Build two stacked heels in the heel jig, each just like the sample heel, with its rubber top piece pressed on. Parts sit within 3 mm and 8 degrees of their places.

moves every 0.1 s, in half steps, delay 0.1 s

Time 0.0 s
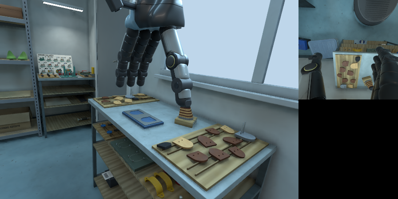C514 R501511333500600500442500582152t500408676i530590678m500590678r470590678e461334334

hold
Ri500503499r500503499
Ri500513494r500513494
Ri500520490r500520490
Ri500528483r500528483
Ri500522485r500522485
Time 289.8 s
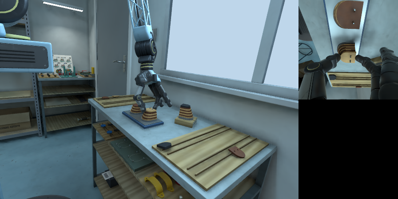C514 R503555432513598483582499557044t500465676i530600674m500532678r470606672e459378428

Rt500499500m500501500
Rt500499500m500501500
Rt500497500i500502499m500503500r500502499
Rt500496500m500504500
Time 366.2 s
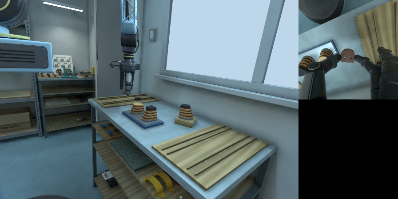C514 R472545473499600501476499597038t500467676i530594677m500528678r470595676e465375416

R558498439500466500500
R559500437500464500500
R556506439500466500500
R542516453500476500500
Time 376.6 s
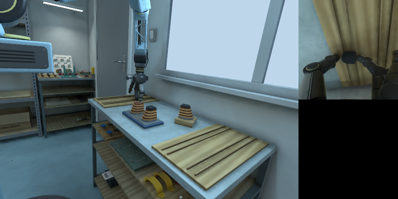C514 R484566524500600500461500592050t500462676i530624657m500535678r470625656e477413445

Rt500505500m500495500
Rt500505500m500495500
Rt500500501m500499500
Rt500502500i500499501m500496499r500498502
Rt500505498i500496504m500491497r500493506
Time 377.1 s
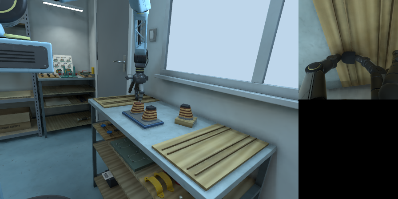C514 R484566524500600500461500592042t500466676i530624657m500531678r470625656e477413445

Rt500508497i500493506m500488496r500493506
Ri500492506m500489497r500492506
Rt500508498i500492506m500488497r500492506
Ri500492506r500492506
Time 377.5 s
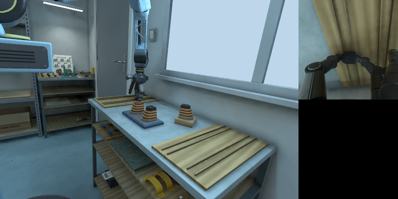C514 R484566524500600500461500592039t500467675i530617663m500529678r470617663e477413445

Ri500492505r500492505
Ri500492505r500492505
R500494500i500492505r500492505
R499488498i500492505r500492505
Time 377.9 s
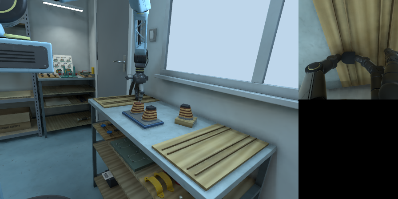C514 R484566524500600500461500592039t500467675i530607669m500529678r470607670e477413445

R499482498i500492505r500492505
R501482498i500492504r500493504
R501482498
R501484498
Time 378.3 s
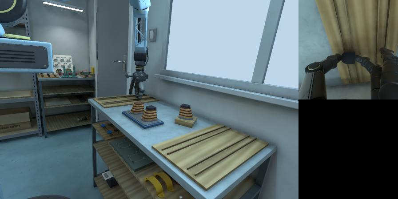C514 R484563524500600500461500592039t500467675i530598675m500529678r470598675e476411444

R501488498i500497501r500499500
hold
hold
R499494496r500498501
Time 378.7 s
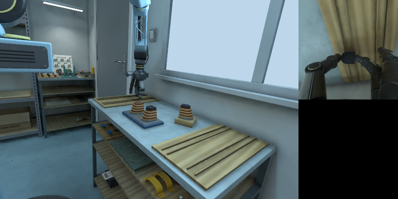C514 R484561523500600500461500592039t500467675i530595676m500529678r470597676e476409443

R497486487500502500500
R497474472500506500500
R498464456500512500500
R498458439500522500500
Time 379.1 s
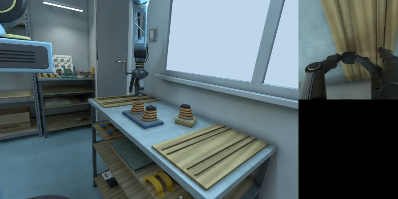C514 R484557519500600500464500593039t500467675i530594676m500529678r470595677e475405440

R499458429500532500500
R501462430498536499500
R502468432498536501500
R503478437499536502500
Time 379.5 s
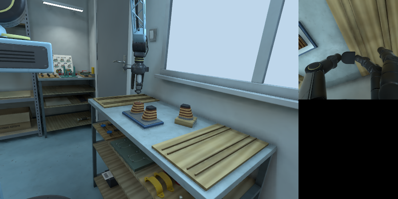C514 R484548504501600500488500599038t500467675i530594676m500529678r470595677e471392432

R506488441499536502500
R505492445498536501500
R504494447498536499500
R502492447500536500500
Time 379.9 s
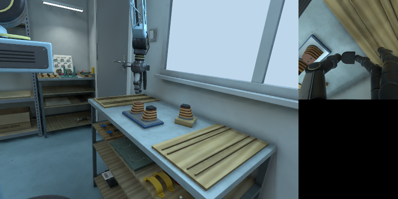C514 R485546491500600500516500599038t500467675i530594676m500529678r470595677e468384426

R503492445499536502500
R505492445498536501500
R505492445498536499500e489478478
R505492443500536500500e490478475
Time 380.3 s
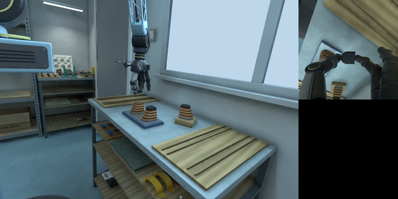C514 R485544479500600500542500591038t500467675i530594676m500529678r470595677e464378422

R508494440500536500500e488478476
R508496442500536500500
R508498442498534501500
R507502438498534501500
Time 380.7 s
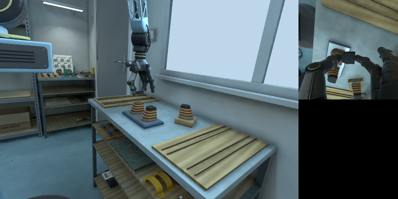C514 R487543467500600500566500575038t500467675i530594676m500529678r470595677e462373417

R505510437500534500500
R503520451500526500500
R502526469500516500500
R502524484
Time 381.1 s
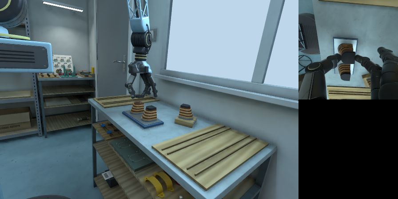C514 R488546455499600500581500559038t500467675i530594676m500529678r470595677e461372414

R500518492498502499500
hold
hold
hold
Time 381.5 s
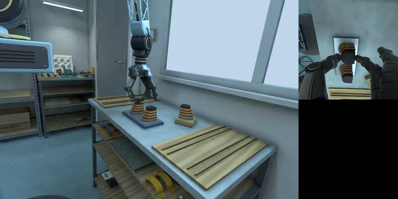C514 R488549454500600500582500558038t500467675i530594676m500529678r470595677e463374416

hold
R500504500
R499506502502502499500
R501506502
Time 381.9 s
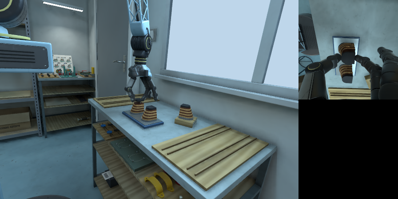C514 R488550454500600500582500557038t500467675i530594676m500529678r470595677e463374416

R500506500
R500504500
hold
hold
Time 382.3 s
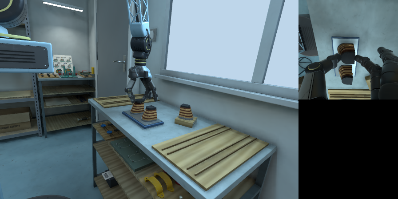C514 R488551454500600501582499557038t500467675i530594676m500529678r470595677e463375417

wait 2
R500502500
hold
R499502502
hold
R500502500
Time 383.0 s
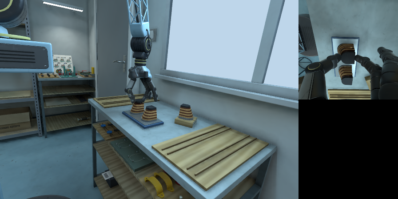C514 R488551454500600501582499557038t500467675i530594676m500529678r470595677e463375417

R500504500
hold
R498502499
R498502499
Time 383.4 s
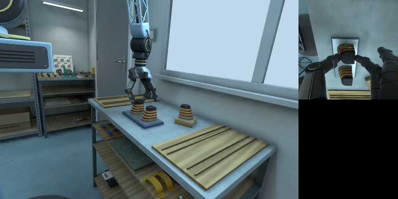C514 R488552454500600501582499557038t500467675i530594676m500529678r470595677e464375418

hold
R500504500
hold
hold
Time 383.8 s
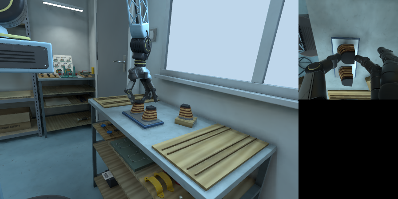C514 R488552454500600501582499557038t500467675i530594676m500529678r470595677e464376418

R500500500
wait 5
Rt500512497i500503499m500482495r500502499
Rt500517495i500502499m500475492
Ri500501500m500475491r500501499
Rt500517495i500499500m500475491
Rr500499500
hold
hold
hold
R501502498
hold
R500504500
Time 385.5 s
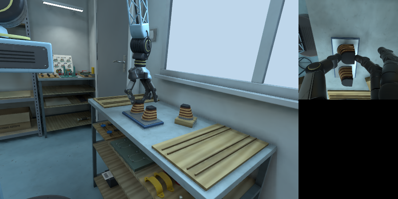C514 R488552454500600501582499557037t500468675i530595676m500528677r470595676e464376418

R500504500
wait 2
R500504500
hold
R500504500
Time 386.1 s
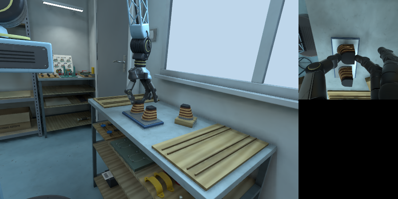C514 R488553454500600501582499557037t500468675i530595676m500528677r470595676e464376418

hold
R500506500
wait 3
R500506500
R500508500
R501508498
R501508498
R501510498
hold
hold
R501508498t500516496i500499501m500477493
R501506498t500514496m500480494
R501504498t500513497m500482495
Rt500512497m500483496
R501502498t500511497m500484496
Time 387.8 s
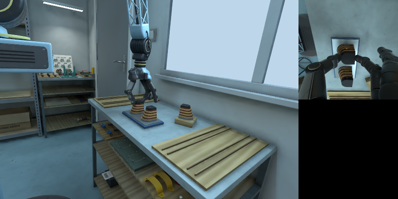C514 R488553454500600501582499557037t500468675i530594677m500528677r470595676e464376418

R501500496
Rt500510497m500485496
R501500498
hold
Rt500510498
Rm500486497
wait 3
